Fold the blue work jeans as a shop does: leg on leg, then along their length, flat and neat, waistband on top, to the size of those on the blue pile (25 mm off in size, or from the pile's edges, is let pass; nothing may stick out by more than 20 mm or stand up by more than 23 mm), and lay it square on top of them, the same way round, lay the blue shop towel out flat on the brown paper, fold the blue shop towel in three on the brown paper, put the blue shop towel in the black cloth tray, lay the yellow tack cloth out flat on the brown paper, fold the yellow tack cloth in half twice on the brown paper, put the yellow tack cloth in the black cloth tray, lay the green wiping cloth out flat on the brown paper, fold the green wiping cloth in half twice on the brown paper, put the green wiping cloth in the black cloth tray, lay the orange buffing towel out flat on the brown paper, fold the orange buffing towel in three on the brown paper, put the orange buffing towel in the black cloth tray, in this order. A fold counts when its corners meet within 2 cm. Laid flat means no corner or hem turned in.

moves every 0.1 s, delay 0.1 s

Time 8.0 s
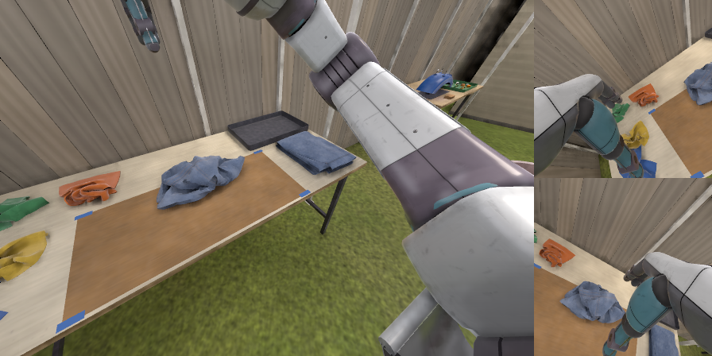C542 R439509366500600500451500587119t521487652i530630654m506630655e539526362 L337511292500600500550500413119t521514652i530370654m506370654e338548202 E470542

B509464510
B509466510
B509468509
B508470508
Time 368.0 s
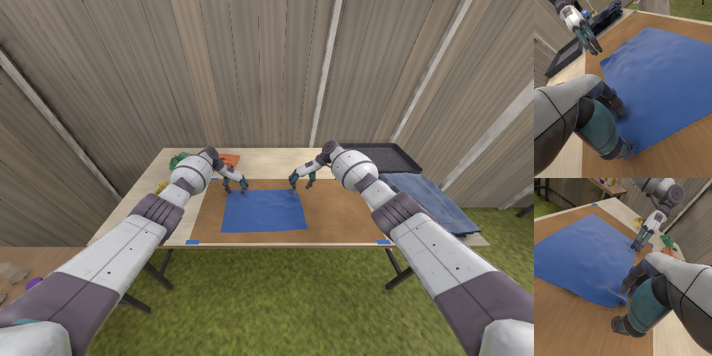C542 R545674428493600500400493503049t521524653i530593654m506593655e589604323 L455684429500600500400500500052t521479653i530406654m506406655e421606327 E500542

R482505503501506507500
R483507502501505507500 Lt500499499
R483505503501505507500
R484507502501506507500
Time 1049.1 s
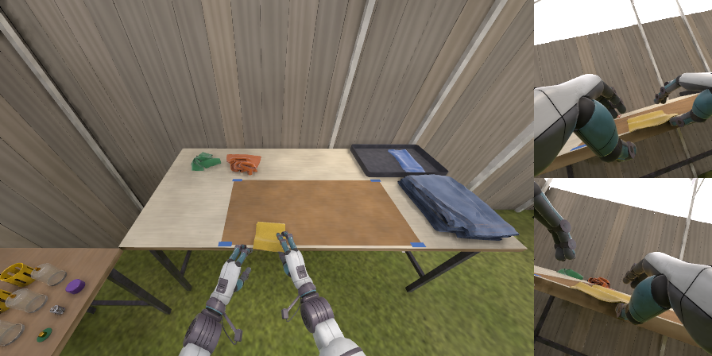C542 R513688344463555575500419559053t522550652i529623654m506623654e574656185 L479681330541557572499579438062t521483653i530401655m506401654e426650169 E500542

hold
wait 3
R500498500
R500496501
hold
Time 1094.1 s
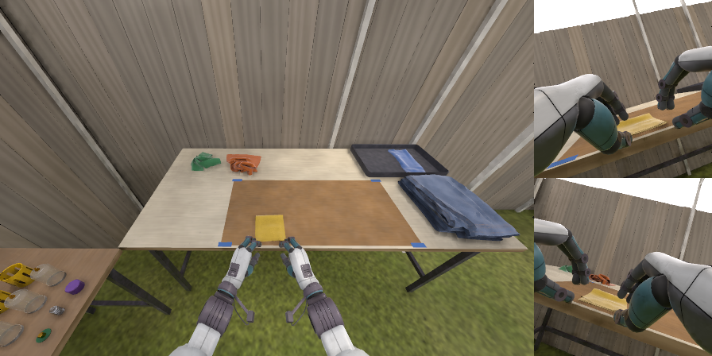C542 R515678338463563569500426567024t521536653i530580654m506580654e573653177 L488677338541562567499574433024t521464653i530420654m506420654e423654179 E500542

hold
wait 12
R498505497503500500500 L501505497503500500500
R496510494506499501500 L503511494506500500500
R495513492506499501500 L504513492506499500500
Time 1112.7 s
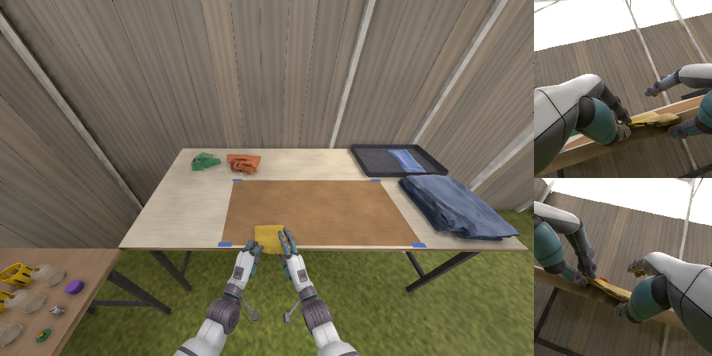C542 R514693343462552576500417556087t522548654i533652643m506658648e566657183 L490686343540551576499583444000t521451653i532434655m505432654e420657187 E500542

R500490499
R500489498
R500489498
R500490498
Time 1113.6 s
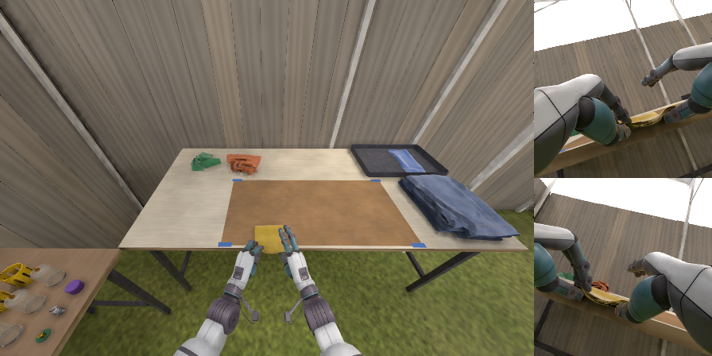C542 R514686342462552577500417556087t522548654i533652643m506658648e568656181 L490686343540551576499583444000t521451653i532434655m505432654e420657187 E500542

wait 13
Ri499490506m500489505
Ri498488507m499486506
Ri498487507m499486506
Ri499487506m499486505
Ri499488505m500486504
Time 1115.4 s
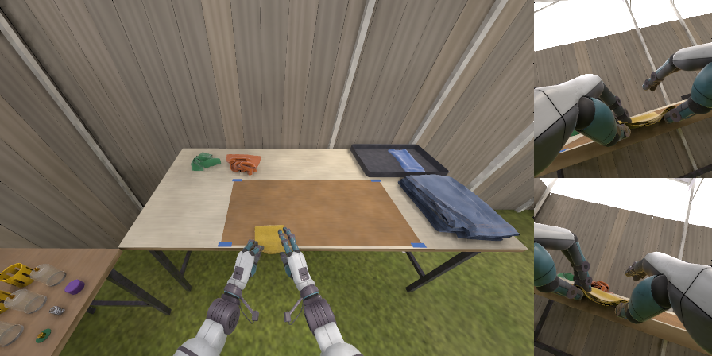C542 R514686342462552576500417556075t522548654i531641649m505645654e568656181 L490686343540551576499583444000t521451653i532434655m505432654e420657187 E500542

Ri500493503m500486504
Rt500501499m500486502
Rm500487502
Rt500502499m500490501
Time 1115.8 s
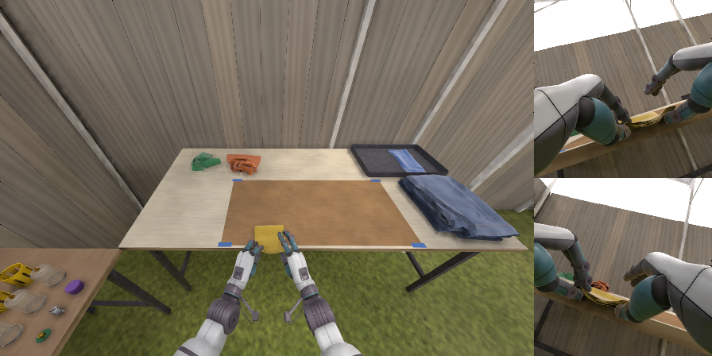C542 R514686342462552576500417556061t522548653i531629654m505628658e568656181 L490686343540551576499583444000t521451653i532434655m505432654e420657187 E500542

Rm500492500
hold
Rm500496499
Rm500497499
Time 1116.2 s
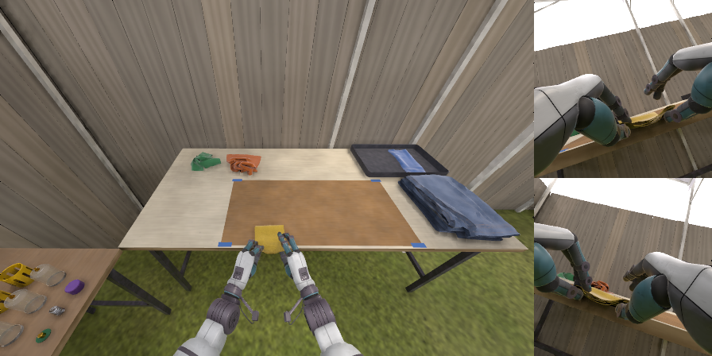C542 R514686342462552577500417556053t522550652i531629654m505616659e568656181 L490686343540551576499583444000t521451653i532434655m505432654e420657187 E500542

Ri500504498m500499498
Ri500498501m500486499
Ri500486504m499487500
Ri502486504m499487499
Ri502486503m500488499
Ri501486502m500488499
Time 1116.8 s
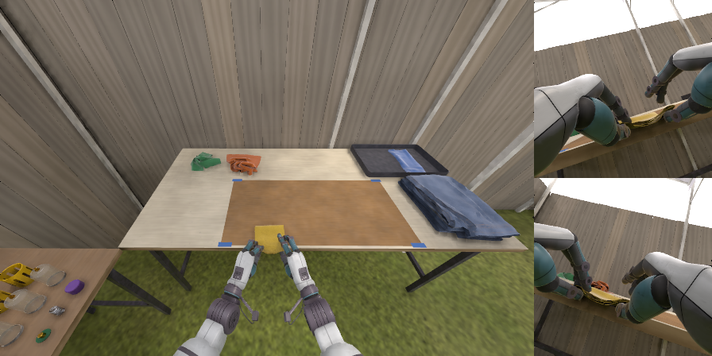C542 R514686342462552577500417556040t522550652i531618657m504601657e568656181 L490686343540551576499583444000t521451653i532434655m505432654e420657187 E500542

Rt500499500i500486501m500490499
Ri499486501m500490499
Ri499486500m501490499
Ri499486500m501490499
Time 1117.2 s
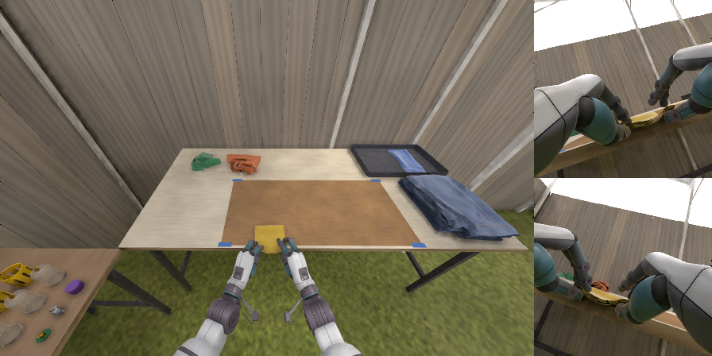C542 R514686342462552577500417556023t522549652i532596660m505588656e568656181 L490686343540551576499583444000t521451653i532434655m505432654e420657187 E500542

Rt500499501i499488499m501490498
Rm500490498
Rt500499501m500490498
Ri500503500m500490497
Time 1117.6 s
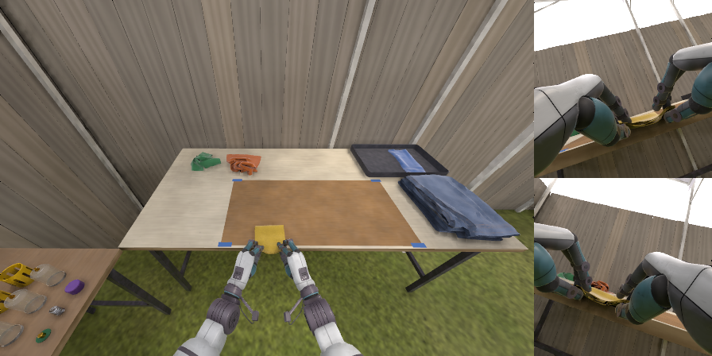C542 R514686342462552577500417556009t522548653i530579659m506576654e568656181 L490686343540551576499583444000t521451653i532434655m505432654e420657187 E500542

Rm501491497
Rt500502500i500483496m500501502
Rt500505500i500483496m500500503
Rt500506499m500499502
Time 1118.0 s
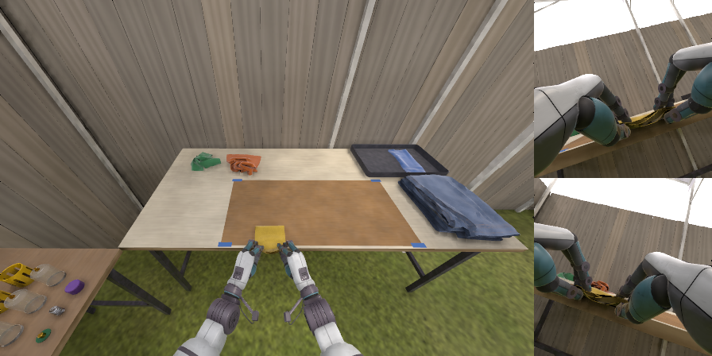C542 R514686342462552577500417556003t522547654i530574658m506566652e568656181 L490686343540551576499583444000t521451653i532434655m505432654e420657187 E500542

Rt500502499m500496500
Rm500494500
hold
Rm500494500
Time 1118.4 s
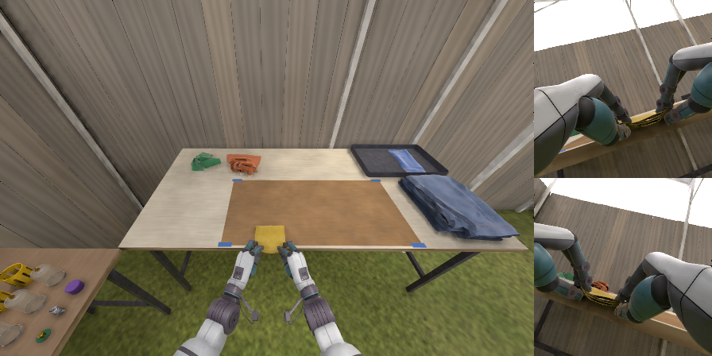C542 R514686342462552577500417556000t521545654i531565656m506566655e568656181 L490686343540551576499583444000t521451653i532434655m505432654e420657187 E500542

Rt501514497i499491497m500497498
Rt502524492i499485494m501494496
Rt504533488i498479491m501491494
hold
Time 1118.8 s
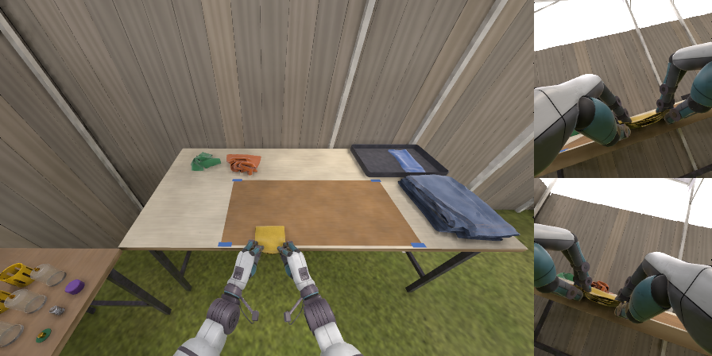C542 R514686342462552577500417556000t521547654i531564655m506565655e568656181 L490686343540551576499583444000t521451653i532434655m505432654e420657187 E500542

R500498501 L500498500
R500492502i497479491 L500492501
R500488502 L500488502m501507497
R500486503 L500486503
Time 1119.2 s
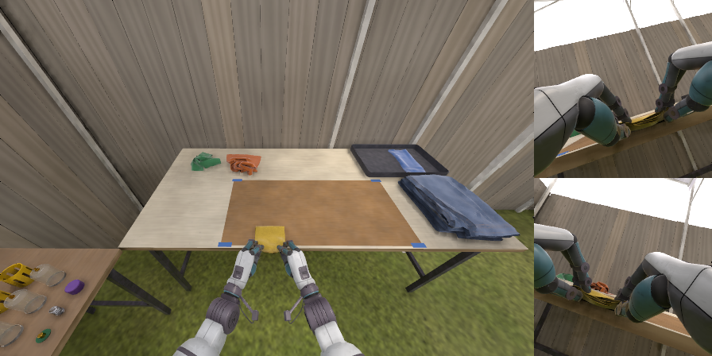C542 R514683342462552577500417556000t521548654i531564655m506562654e568656181 L490684343540551576499583444000t521451653i532434655m505433653e421657187 E500542

R500486503 L500486503
R500487504 L499486504
R500487504 L499486504
R500487504 L500487504
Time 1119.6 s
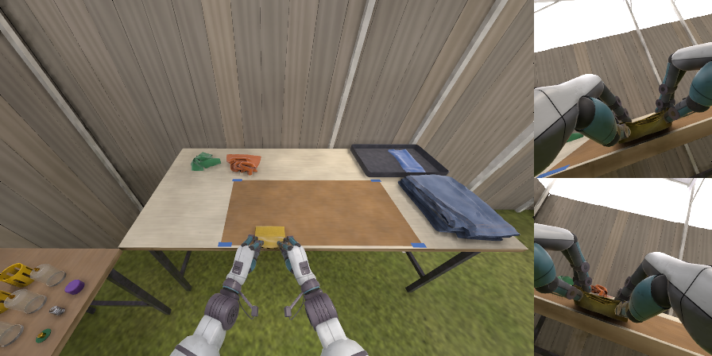C542 R514677344462552577500417556000t521548654i531564655m506562654e570656182 L490677345540552576499583444000t521451653i532434655m506433653e422657187 E500542

R500490503 L500490503
L500495502
R500499500
hold
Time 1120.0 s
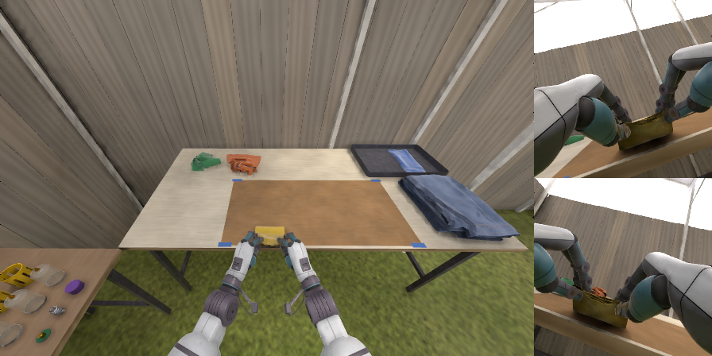C542 R514674345462552576500417556000t521548654i531564655m506562654e571656183 L490674346540552576499583444000t521451653i532434655m506433653e423657187 E500542

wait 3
R501490506499500500500 L500489506498500500500
R501479513497500500500 L500478512497500500500
R501473516496500500500 L500473514496500500500
R501475514496500500500 L500475513496500500500
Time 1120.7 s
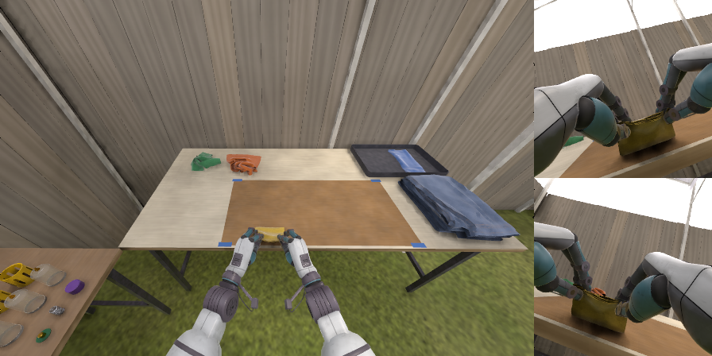C542 R514669348462553576500418558000t521548654i531564655m506562654e572657186 L490669349540553575499582442000t521451653i532434655m506433653e426658188 E500542

R500474513497500500500 L500474512497500500500
R499473512497500500500 L499473511497499500500
R500472511496500500500 L500472511496500500500
R500473511496500500500e515502521 L501472512496500500500e525505512
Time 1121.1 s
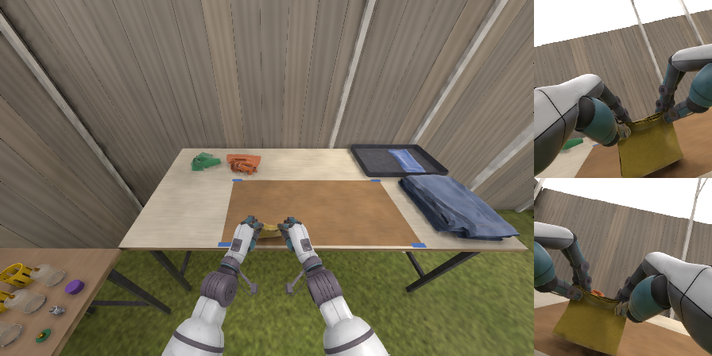C542 R514658354462557572500422562000t521548654i531564655m506562654e577658193 L490658354540557572500578438000t521451653i532434655m506433653e434660191 E500542

R500472510497500500500 L500472511497500500500
R501472509497500500500 L500472509497500500500
R500472507497500500500 L500472507497500500500e511504515
R500471507498500500500 L500472506498500500500e499504518
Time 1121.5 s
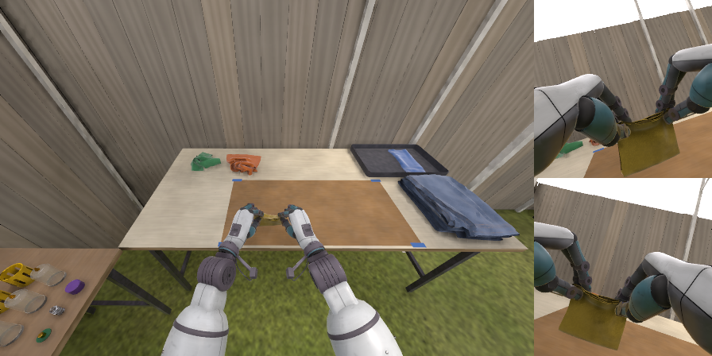C542 R514646358462561569500425567000t521548654i531564655m506562654e582659202 L490646358540561568499575434000t521451653i532434655m506433653e442662197 E500542

R500471506498500500500 L500471506498500500500e489505522
R500471507498500500500 L500471506497500500500e484504525
R500471507498500500500 L499471507e480503529
R500473506498500500500 L499473507498500500500e478502530
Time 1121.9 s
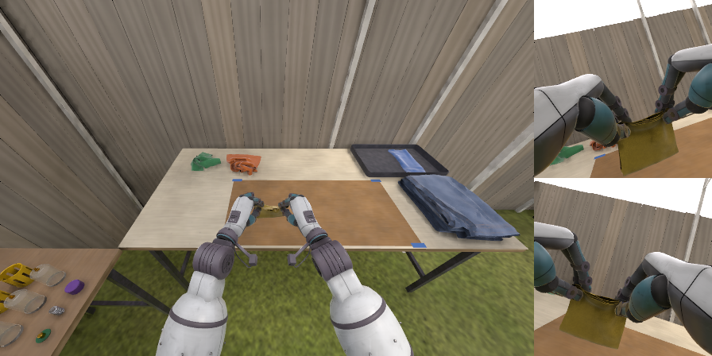C542 R515634361462564567500428569000t521548654i531564655m506562654e585660212 L490634361540564566499572431000t521451653i532434655m506433653e440664207 E500542

R499486503 L500485504e485501519
hold
hold
R501500500
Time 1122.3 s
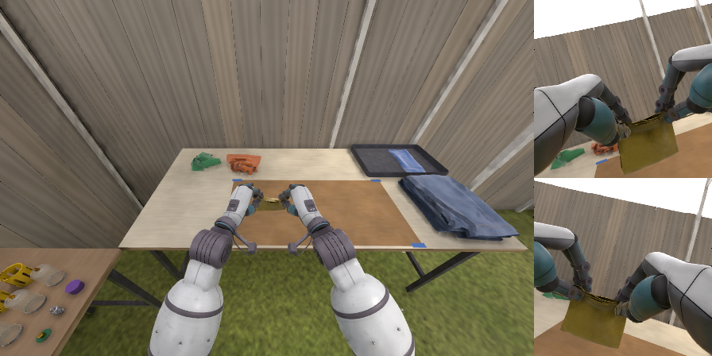C542 R514626363462565566500429571000t521548654i531564655m506562654e586660218 L490626363540565565500571429000t521451653i532434655m506433653e434665215 E500542

hold
R500500501499500500500
L500500501
hold
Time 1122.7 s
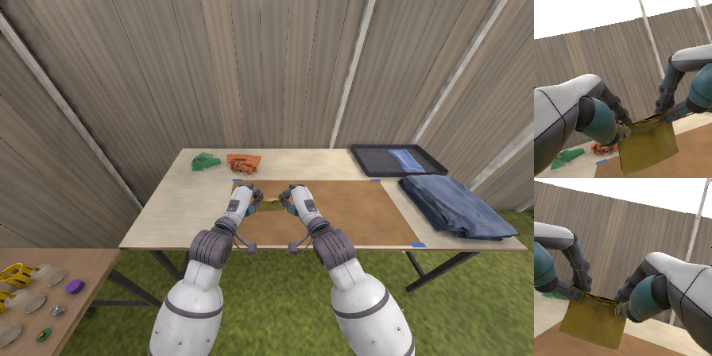C542 R514626363462565565500429571000t521548654i531564655m506562654e586660219 L490626363540565565499571429000t521451653i532434655m506433653e434665215 E500542

hold
L500500500
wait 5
B500499500
B501498500
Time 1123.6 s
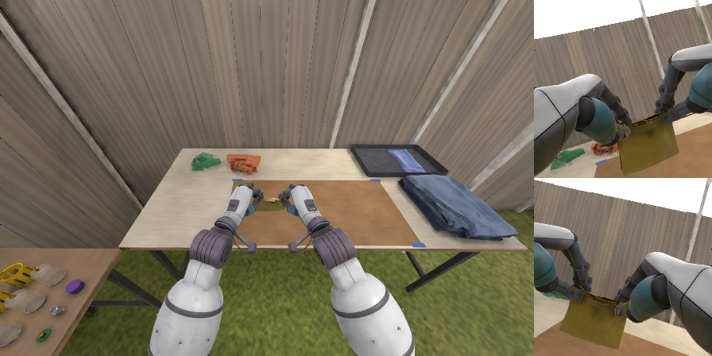C542 R514626363462566565500430571000t521548654i531564655m506562654e586660219 L490626363540565565499571429000t521451653i532434655m506433653e434665215 E500542

L500500500 B501496500
B502493500
B503491500
B503489500
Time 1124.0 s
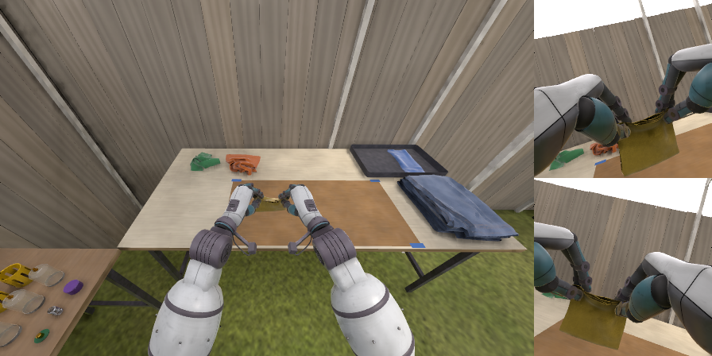C542 R515626363462566565500430571000t521548654i531564655m506562654e587660219 L490626363540565565499571429000t521451653i532434655m506433653e434665215 E500542

B504487500
B505486500
B505484500
B505482500
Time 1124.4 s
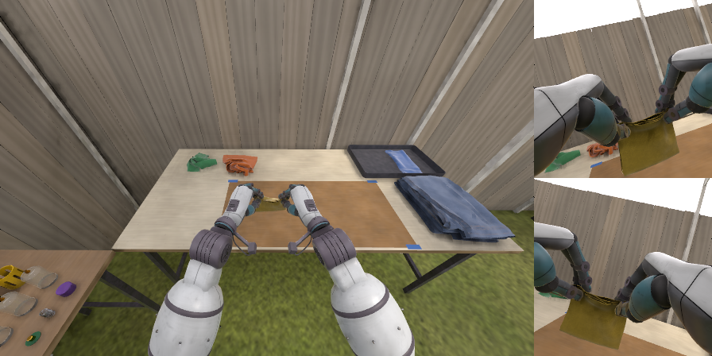C542 R514626363462566565500430571000t521548654i531564655m506562654e586660219 L490626363540565565499571429000t521451653i532434655m506433653e434665215 E500542

B506480500
B507478500
B507476500
B508475500
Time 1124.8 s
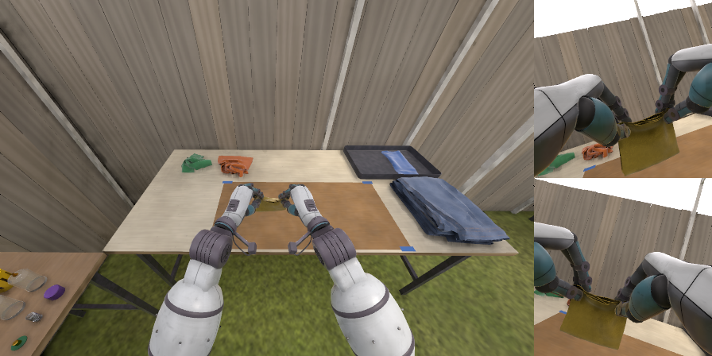C542 R514626363462566565500430571000t521548654i531564655m506562654e586660219 L490626363540565565499571429000t521451653i532434655m506433653e434665215 E500542

B508474500
B509472500
B509470500
B509469500
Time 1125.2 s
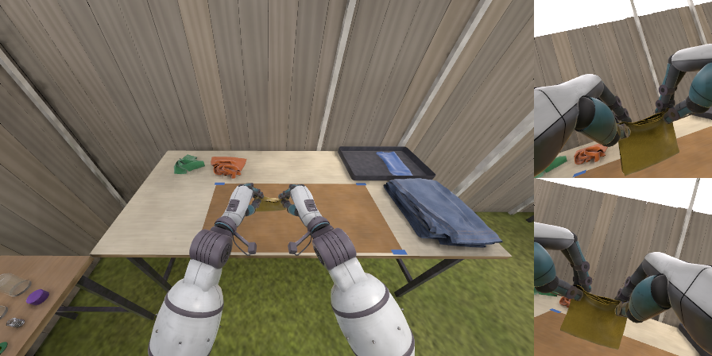C542 R514626363462566565500430571000t521548654i531564655m506562654e587660219 L490626363540565565499571429000t521451653i532434655m506433653e434665215 E500542

B510468500
B511467500
B511466500
B511464500
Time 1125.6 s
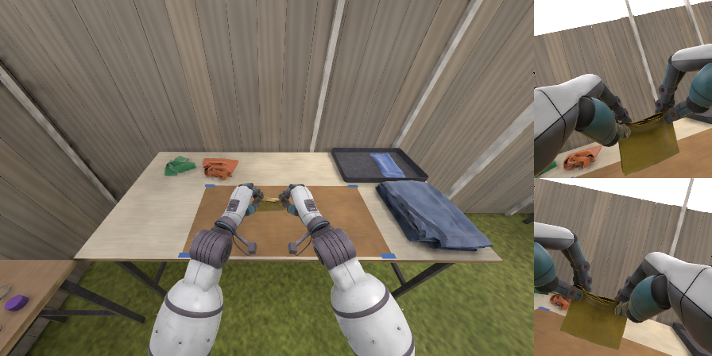C542 R514626363462566565500430571000t521548654i531564655m506562654e586660219 L490626363540565565499571429000t521451653i532434655m506433653e434665215 E500542

B511463500
B511463500
B511462500
B512461500
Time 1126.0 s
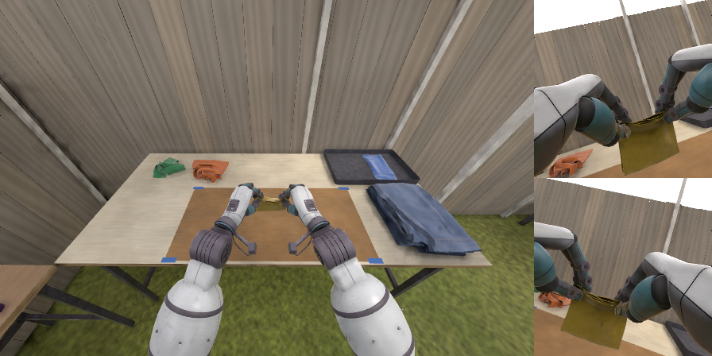C542 R514626363462566565500430571000t521548654i531564655m506562654e586660219 L490626363540565565499571429000t521451653i532434655m506433653e433665215 E500542

B512461500
B512461500
B512460500
B513460500
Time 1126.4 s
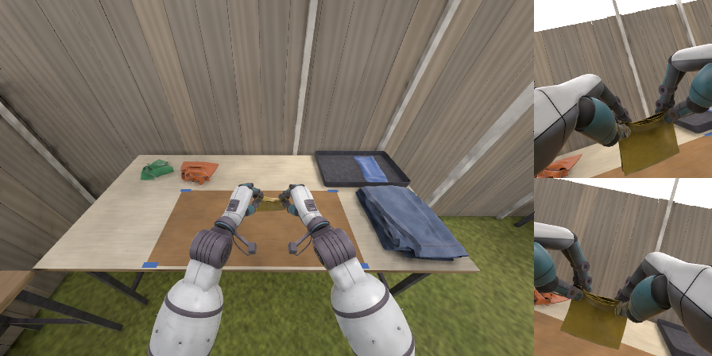C542 R514626363462566565500430571000t521548654i531564655m506562654e586660219 L490626363540565565499571429000t521451653i532434655m506433653e434665215 E500542

B513460499
B512459499
B512459500
B512460500
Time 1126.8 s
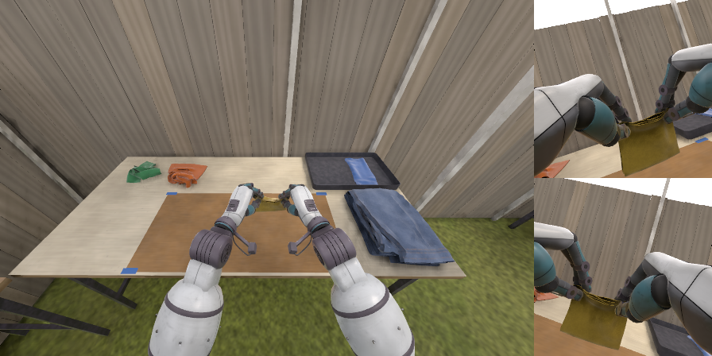C542 R514626363462566565500430571000t521548654i531564655m506562654e586660219 L490626363540565565499571429000t521451653i532434655m506433653e434665215 E500542

B512461500
B512461500
B512461500
B512461500
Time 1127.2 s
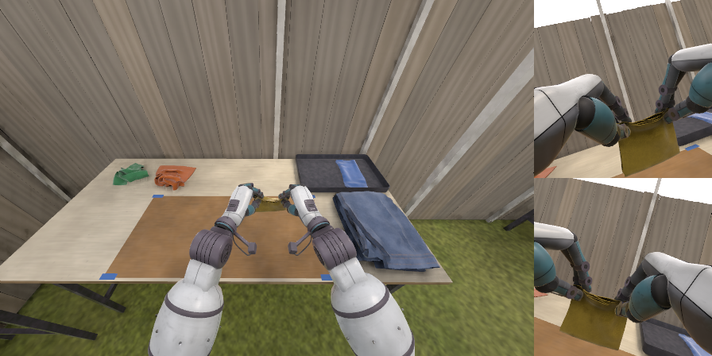C542 R514626363462566565500430571000t521548654i531564655m506562654e586660219 L490626363540565565499571429000t521451653i532434655m506433653e434665215 E500542

B512462500
B511463500
B511464500
B511465500
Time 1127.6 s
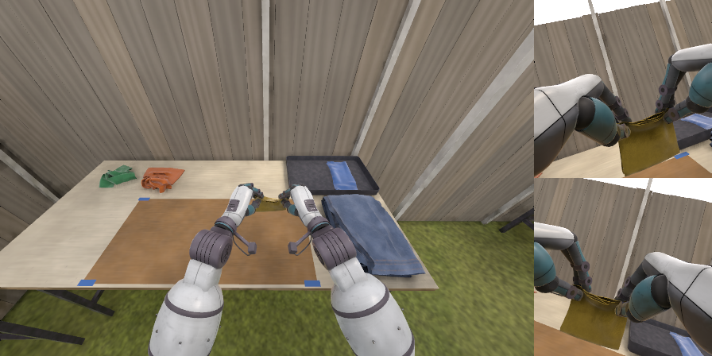C542 R514626363462566565500430571000t521548654i531564655m506562654e586660219 L490626363540565565499571429000t521451653i532434655m506433653e433665215 E500542

B511467500
B510468500
B509468500
B509469500
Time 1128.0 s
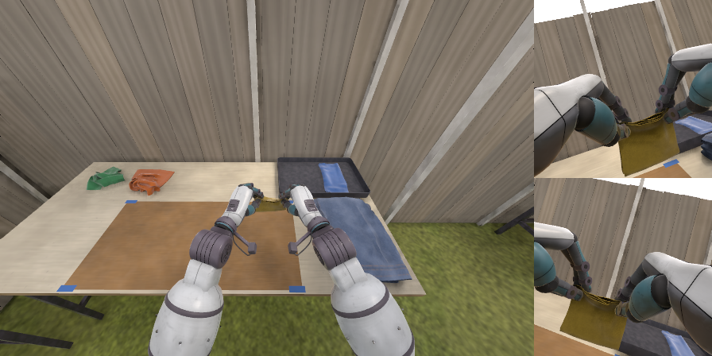C542 R514626363462566565500430571000t521548654i531564655m506562654e586660219 L490626363540565565499571429000t521451653i532434655m506433653e433665215 E500542

B509471500
B509473500
B508475500
B507476500
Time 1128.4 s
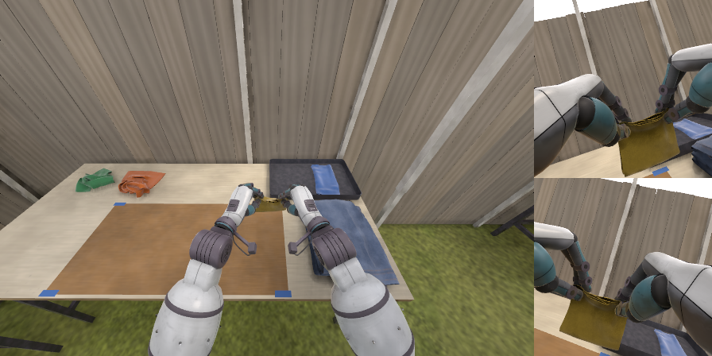C542 R514626363462565565500430571000t521548654i531564655m506562654e586660219 L490626363540565565499571429000t521451653i532434655m506433653e433665215 E500542

B507477500
B507479500
B506481500
B505483500
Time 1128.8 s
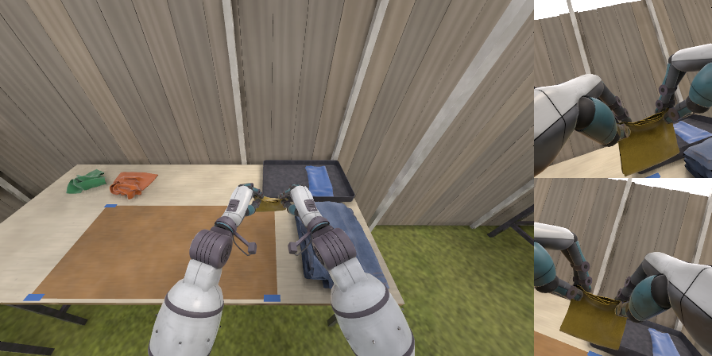C542 R514626363462565565500430571000t521548654i531564655m506562654e586660219 L490626363540565565499571429000t521451653i532434655m506433653e433665215 E500542

B505485500
B504487500
B503488500
B503490500
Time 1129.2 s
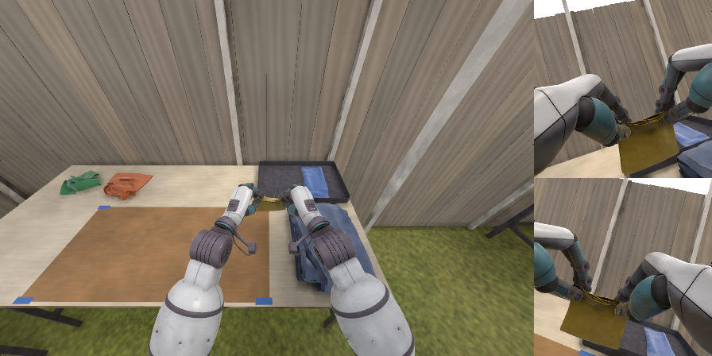C542 R514626363462566565500430571000t521548654i531564655m506562654e586660219 L490626363540565565499571429000t521451653i532434655m506433653e434665215 E500542

B502492500
B502495500
B501497500
hold
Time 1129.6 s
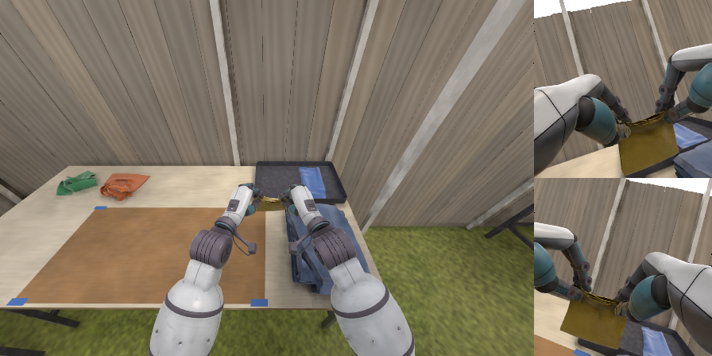C542 R514626363462565565500430571000t521548654i531564655m506562654e586660219 L490626363540565565499571429000t521451653i532434655m506433653e433665215 E500542

hold
R500500499
hold
hold
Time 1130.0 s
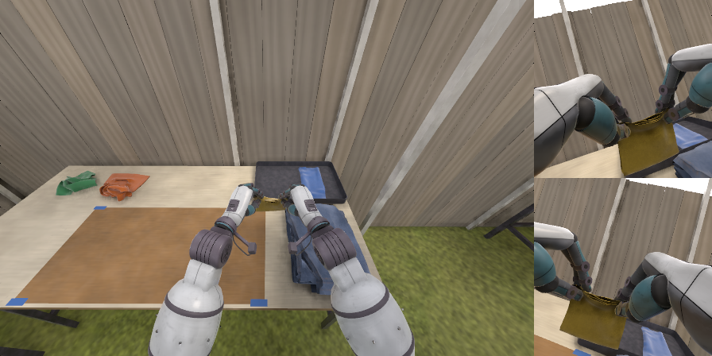C542 R514626363462566565500430571000t521548654i531564655m506562654e586660219 L490626363540565565499571429000t521451653i532434655m506433653e434665215 E500542

hold
R500499514 L501499514e487500519
R500499529 L501498528e474499538
R500499536 L500498536e469496545
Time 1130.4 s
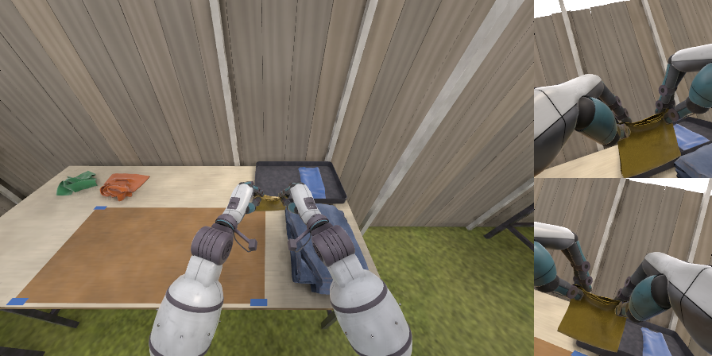C542 R514626367462565566500429571000t521548654i531564655m506562654e586660222 L490626368540565565499571430000t521451653i532434655m506433653e431665219 E500542

R500500536 L499499536e471494543
R501497534 L499497533e482494539
R501498532 L500496530
R502498532 L501496531
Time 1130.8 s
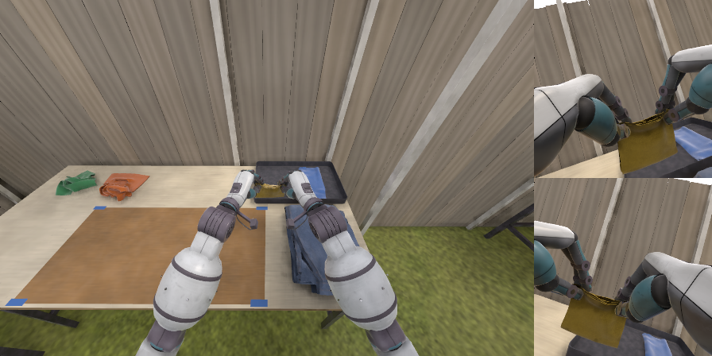C542 R515626382462566565500430571000t521548654i531564655m506562654e586660236 L490625382540565565499571429000t521451653i532434655m506433653e421663237 E500542

R502498534 L500497533
R501499535 L500498534
R500500534 L500498533
R500502533 L500501533
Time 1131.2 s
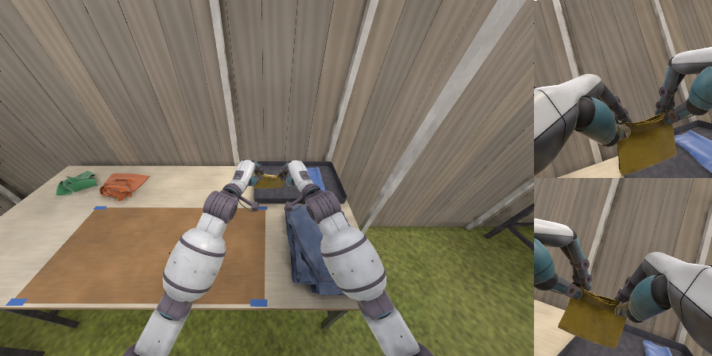C542 R515625397462566565500430571000t521548654i531564655m506562654e586658250 L491624397540565564499571429000t521451653i532434655m506433653e421661251 E500542

R501503532 L500503532
R501505532 L500505533500499500500e502493525
R500505532 L500506534
R500505533 L499506533
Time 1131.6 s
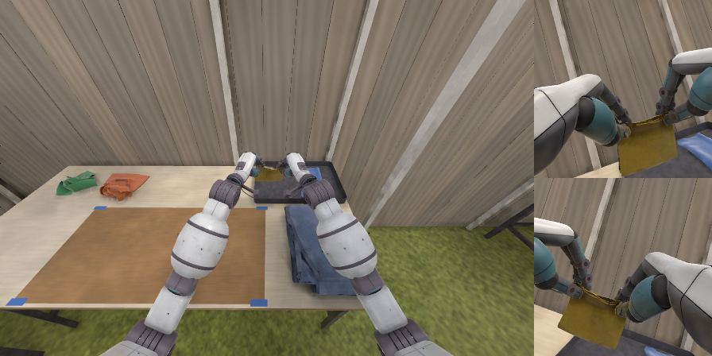C542 R515627412462566565500430571000t521548654i531564655m506562654e584655262 L491625412539565565500571429000t521451653i532434655m506433653e422658263 E500542

R500505533 L499505532
R499504532 L500505532
R499505532 L500505532
R500506532 L500506532
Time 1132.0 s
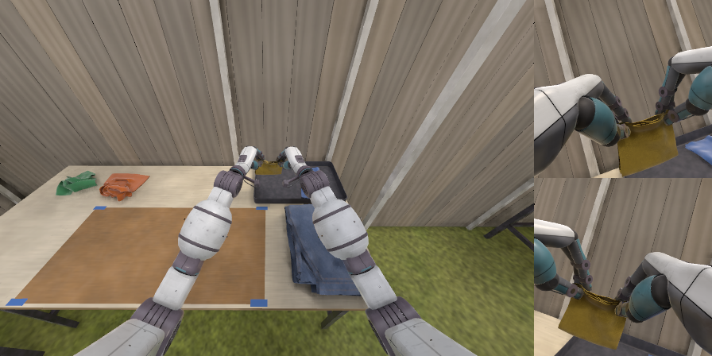C542 R515629426462566565500430571000t521548654i531564655m506562654e582651273 L491628426539565565500570429000t521451653i532434655m506433653e424654274 E500542

R500508531 L500507532
R500510531 L499510532
R500512531 L499512531
R500512531 L500514530
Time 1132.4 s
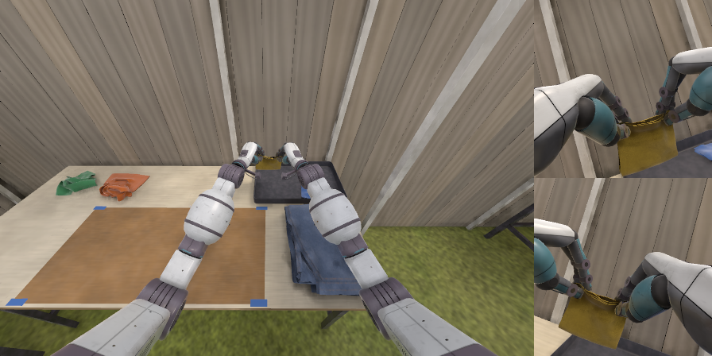C542 R515633440462566565500430571000t521548654i531564655m506562654e580646284 L490632440539565565500570429000t521451653i532434655m506433653e425648285 E500542

R500513531 L500514530
R500514531 L500513531
R501514530 L500512531
R501514530 L501513530
